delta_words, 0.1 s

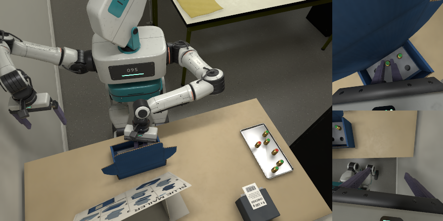R -469 852 493, 0 100 0, -99 0 -15, 128. L -93 993 397, -5 91 -42, -99 0 11, 20. Base. Camera 1057, 1 84 55, 100 -2 0

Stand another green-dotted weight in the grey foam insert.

R right 0 L down 12 tipaway 0 close 8 B500500500
